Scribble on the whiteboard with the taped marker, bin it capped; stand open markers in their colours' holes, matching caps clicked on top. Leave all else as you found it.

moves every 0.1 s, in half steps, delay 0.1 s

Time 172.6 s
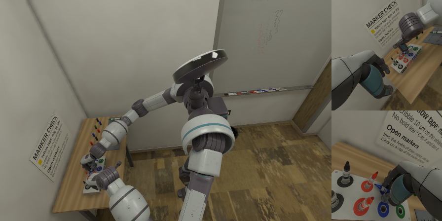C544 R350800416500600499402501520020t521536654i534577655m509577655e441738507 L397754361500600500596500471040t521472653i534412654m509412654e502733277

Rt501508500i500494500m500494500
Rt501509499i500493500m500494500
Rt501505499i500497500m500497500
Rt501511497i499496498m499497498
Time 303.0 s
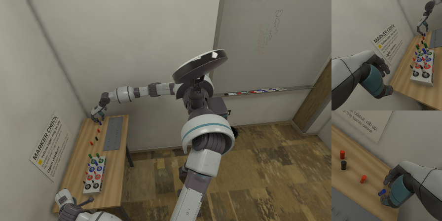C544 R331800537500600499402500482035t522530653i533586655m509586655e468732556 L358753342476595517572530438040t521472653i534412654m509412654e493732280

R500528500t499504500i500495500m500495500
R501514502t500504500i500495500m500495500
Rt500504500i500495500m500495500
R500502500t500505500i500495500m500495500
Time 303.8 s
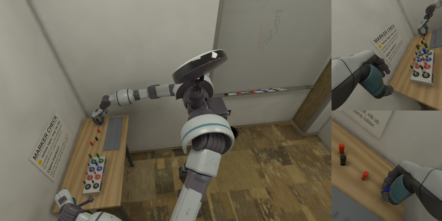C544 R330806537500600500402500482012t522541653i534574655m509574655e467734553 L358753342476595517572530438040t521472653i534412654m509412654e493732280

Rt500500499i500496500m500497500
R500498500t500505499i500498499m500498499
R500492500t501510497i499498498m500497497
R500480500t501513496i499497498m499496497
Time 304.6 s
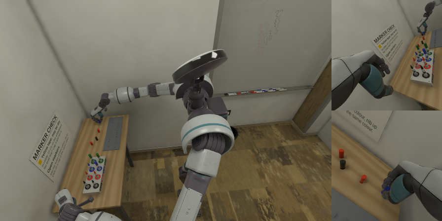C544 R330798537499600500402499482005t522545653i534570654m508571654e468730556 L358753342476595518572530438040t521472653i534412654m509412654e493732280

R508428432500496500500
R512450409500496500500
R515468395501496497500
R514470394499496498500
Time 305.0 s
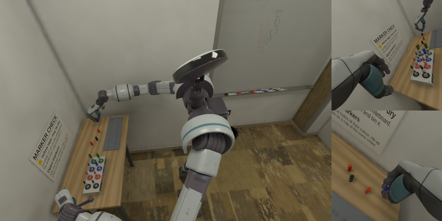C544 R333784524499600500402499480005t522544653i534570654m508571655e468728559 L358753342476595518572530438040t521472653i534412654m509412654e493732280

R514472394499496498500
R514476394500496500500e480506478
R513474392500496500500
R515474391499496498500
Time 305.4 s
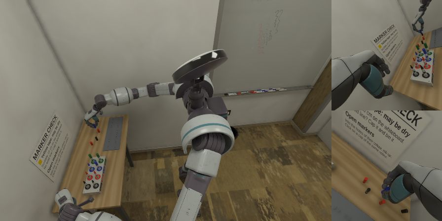C544 R336778501500600500403500478005t522544653i534570654m508571655e465730554 L358753342476595517572530438040t521472653i534412654m509412654e493732280

R515476391499496498500
R514474394500496500500
R514474394500496500500
R516476393499496498500
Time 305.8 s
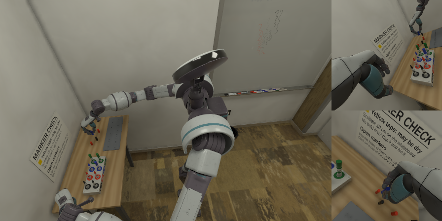C544 R339772477500600500403500475005t522544653i534570654m508571655e460733547 L358753342476595517572530438040t521472653i534412654m509412654e493732280

R516476393499496498500e465506456
R513476392500496500500e464504452
R513482392500496500500e467508444
R515486391500496500500e470510439
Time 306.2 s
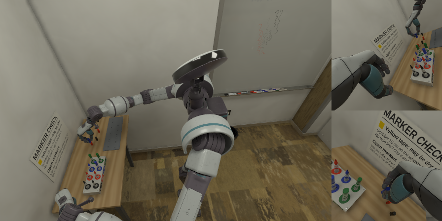C544 R343767454500600500404500472005t522544653i534570654m508571655e452734536 L358753342476595517572530438040t521472653i534412654m509412654e493732280

R517494390500496500500e471510436
R517502390500496500500e472514434
R515510391500496500500e475516430
R512518399e481516434
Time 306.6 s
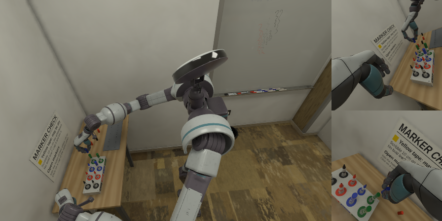C544 R347765430500600500405500469005t522544653i534570654m508571655e446737522 L358753342476595517572530438040t521472653i534412654m509412654e493732280

R509530434498498501500
R504534473498498501500
R501524497
R501508502
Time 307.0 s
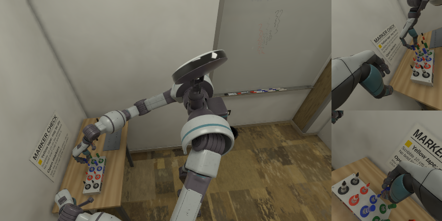C544 R349771415500600500405500468005t522544653i534570654m508571655e444740512 L358753342476595518572530438040t521472653i534412654m509412654e493732280

R501502502
Rt499510497i499496499m500494497
hold
hold
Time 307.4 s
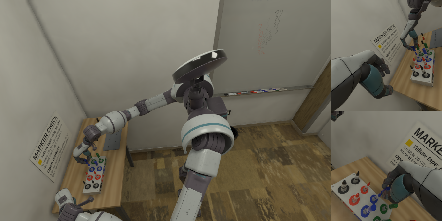C544 R349772415500600500405500468005t522544653i534570654m508571655e444741512 L358753342476595517572530438040t521472653i534412654m509412654e493732280

R501506502501500502500
R501512504
R503520501
R500524500
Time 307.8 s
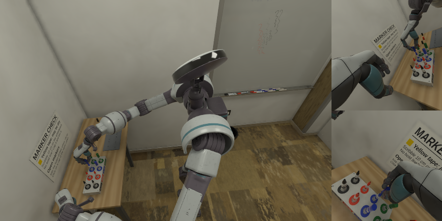C544 R349773416499600500405499468005t522544653i534570654m509571655e445741513 L358753342476595517572530438040t521472653i534412654m509412654e493732280

R500528500
R498528501
R500524500
R500520500
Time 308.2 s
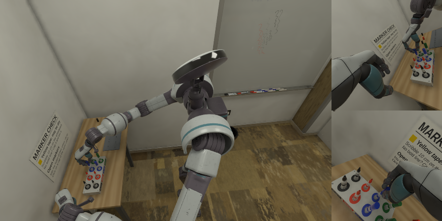C544 R349779416499600500405499468005t522544653i534570654m509571655e446743512 L358753342476595517572530438040t521472653i534412654m509412654e493732280

R500514500
R500510500
hold
R501506502
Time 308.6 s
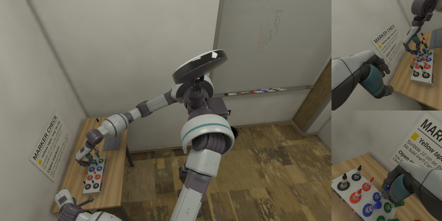C544 R349782415499600500405499468005t522544653i534569654m509570654e447744512 L358753342475595517572530438040t521472653i534412654m509412654e493732280

R501498502500500500500
R498490501
R498490501
hold
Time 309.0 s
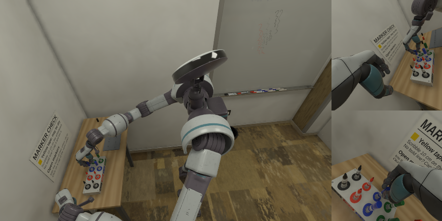C544 R349781416499600500405499468005t522544653i534569654m509571654e447745512 L358754342476595518572530438040t521472653i534412654m509412654e493732280

hold
hold
hold
R500504500t499508497i499497499m500496498
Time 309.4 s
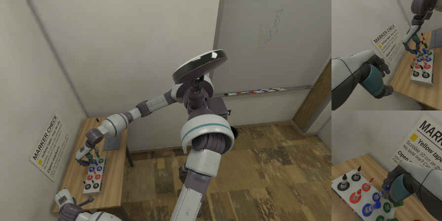C544 R349780416499600500405499468005t522544653i534569654m509571654e447744512 L358753342476595517572530438040t521472653i534412654m509412654e493732280

R500510500t500503499i500499499m500499499
Rt500499500i500501500m500501500
R500498500
R500480500t500499500i500501500
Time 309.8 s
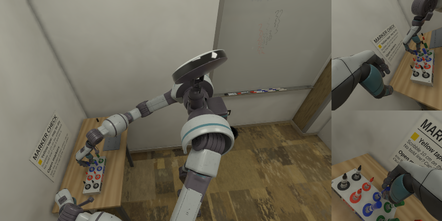C544 R349781416499600500405499468007t522543653i534571654m509572654e447745512 L358753342476595517572530438040t521472653i534412654m509412654e493732280

R500464500t500499500i500501500m500501500e490482506
R498452501t500497500i500503500m500503500
R497448510t500493500i500508500m500508500
R489456543500502500500t500491500i499512500m500511500
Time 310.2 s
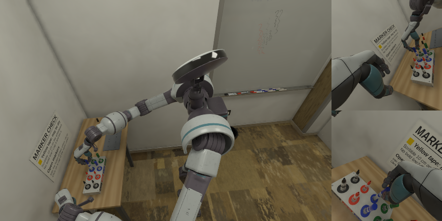C544 R349773416499600500405499468012t521541653i534573654m509574655e445742513 L358753342475595517572530438040t521472653i534412654m509412654e493732280

R479466577500504500500t500490500i499512500m500511500
R472484599499506498500t500489500i500511500m500510500
R470500604499506498500i500508500m500507500
R472516603499506498500e520488557
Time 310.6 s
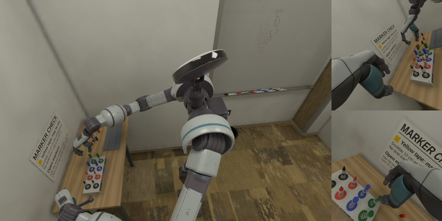C544 R344767433499600500404499471038t521529653i534587654m509587654e446738521 L358753342475595518572530438040t521472653i534412654m509412654e493732280

R473524601500506500500i500502500e523488553
R472534599500506500500e524496544
R473542596500506500500e525500537
R475554596500508500500e523502532
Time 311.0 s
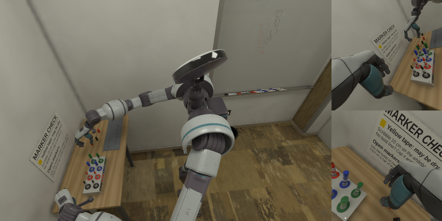C544 R338773454500600500403500475044t521526653i534590654m509590655e451736532 L358753342475595518572530438040t521472653i534412654m509412654e493732280

R474552592500508500500
R476558587500506500500
R480564581503506501500
R486554557
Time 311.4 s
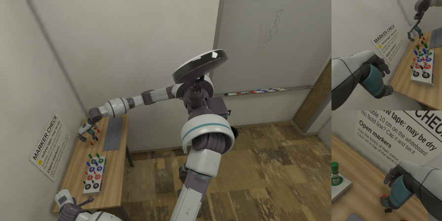C544 R332786474500600500402500480044t521526653i534590654m509590655e456736538 L358753342476595517572530438040t521472653i534412654m509412654e493732280

R491538531500504500500
R494518513
R500508504
hold
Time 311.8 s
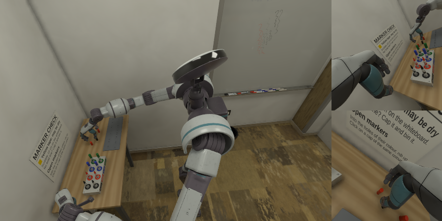C544 R330793481501600500402501482044t521526653i534590654m509590655e457738539 L358753342476595517572530438040t521472653i534412654m509412654e493732280

hold
R489520494t500503500i500499500m500498500
R479538489t500506500i500496500m500495500
R481550490
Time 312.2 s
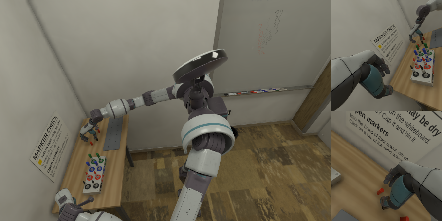C544 R329796480501600500402500482042t521527653i534590654m509589655e457738538 L358753342475595517572530438040t521472653i534412654m509412654e493732280

R489546498501500502500t500505500i500496500m500495500
R496538500t500504500i500496500m500495500
R501528502t500504500i500496500m500495500
R501516502t500504500i500496500m500495500
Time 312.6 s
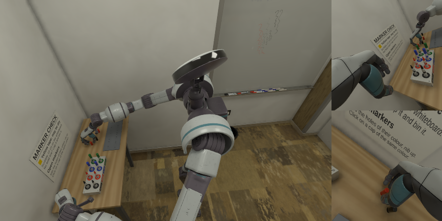C544 R326805479500600500402500482030t522533653i534585654m509583655e456741533 L358753342476595517572530438040t521472653i534412654m509412654e493732280

R502508499t500504500i500496500m500495500
Rt500504500i500496500m500495500
Rt500504500i500496500m500495500
Rt500505500i500496500m500495500
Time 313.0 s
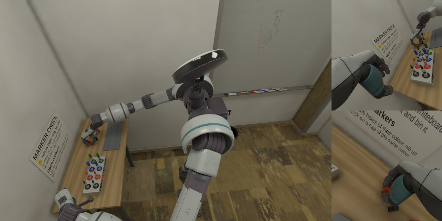C544 R327806479500600500402500482019t522538653i534580654m509576655e456742532 L358753342476595517572530438040t521472653i534412654m509412654e493732280

R500500500t499505500i500496500m500495500
Rt499505500i500495500m500495500
Rt500505500i500495500m500495500
R500498500t500500499i500495500m500500499
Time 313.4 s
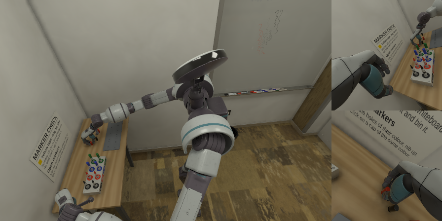C544 R327806479500600500402500482010t521543654i534574655m509571655e456742532 L358753342476595517572530438040t521472653i534412654m509412654e493732280

R500490500t500499499i500495500
R500480500t500504499i500499500m500497499
R500464500t501509498i499499499m500495499
R500450500t501510498e494480517
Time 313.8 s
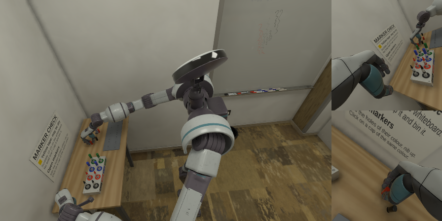C544 R327803479500600500402500482008t521542653i534571655m509571655e456741533 L358753342476595518572530438040t521472653i534412654m509412654e493732280

R503428492500498500500t501510498i499498499m500495498
R509412479i499496499
R519414456499496498500m500494498
R530426439499496498500t500510497i499495498m499494497
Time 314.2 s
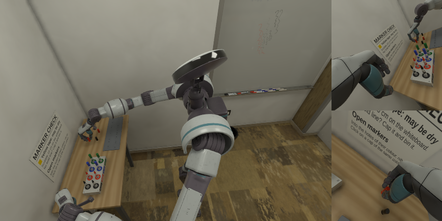C544 R328787476499600500402499481007t522544654i533573655m509571655e455737537 L358753342476595518572530438040t521472653i534412654m509412654e493732280

R533438425499496498500t500511497m499493497
R535444420500496500500t500512496
R536448417500494500500e483492483
R538452416
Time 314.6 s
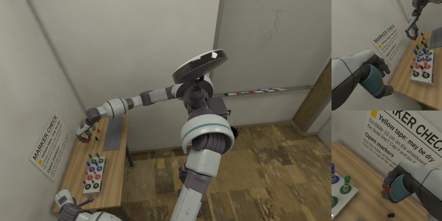C544 R336774460499600500402499478006t522545653i533572654m509570655e453736535 L358753342476595518572530438040t521472653i534412654m509412654e493732280

R539456414499496498500t500511497
R542470409501494497500
R541482407
R543492406499496498500t499509497
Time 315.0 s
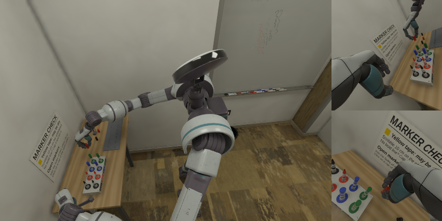C544 R345765441499600500403500474006t522545654i533572654m509570655e450736529 L358753342476595517572530438040t521472653i534412654m509412654e493732280

R545500405499494498500t499510497e486512458
R543500406t499511497m500493497
R543500406500496500500t500510497
R545506405500496500500t500511497
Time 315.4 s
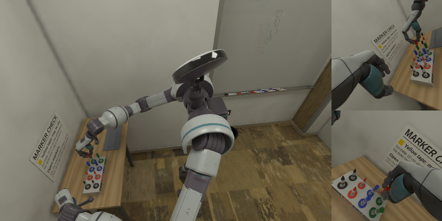C544 R354765420500600500404500472006t522545654i533572654m509570655e446739520 L358753342476595517572530438040t521472653i534412654m509412654e493732280

R543512406500494500500
R539518414e493516449
R525528447500496500500e499514470
R511534479e506512489
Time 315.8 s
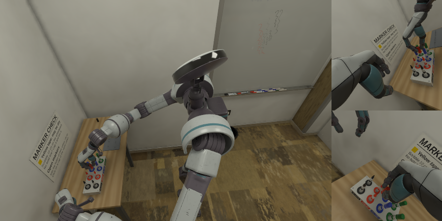C544 R363768401500600500405500468006t522544654i533572654m509570655e445743508 L358753342476595517572530438040t521472653i534412654m509412654e493732280

R501524497
hold
hold
hold
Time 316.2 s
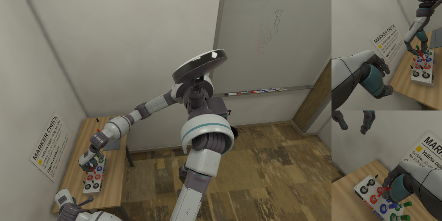C544 R364772400500600500405500468006t522544654i533572654m509570655e445745506 L358753342476595517572530438040t521472653i534412654m509412654e493732280

hold
hold
R501504502
R503510503499500503500
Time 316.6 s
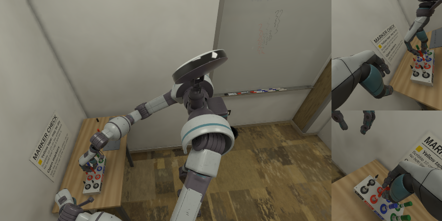C544 R364772400500600500405500468006t522544654i533572654m509570655e446745506 L358753342476595518572530438040t521472653i534412654m509412654e493732280

R503518501
R500524500
R498528501
R500528500
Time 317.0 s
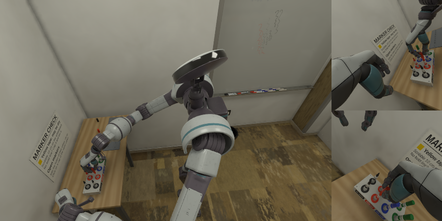C544 R364776401499600500405499468006t522544654i533572654m509570655e447746507 L358753342476595517572530438040t521472653i534412654m509412654e493732280

R500526500i500496499m499492496
R500520500
R501514502
R500508500
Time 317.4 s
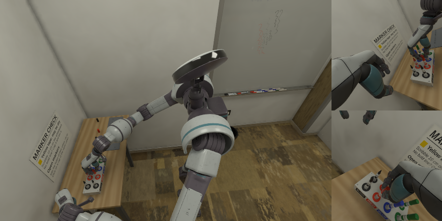C544 R364781401499600500405499468006t522545654i534572654m508570654e449748507 L358753342476595517572530438040t521472653i534412654m509412654e493732280

R500508500
R500506500
R500496500
R500488500
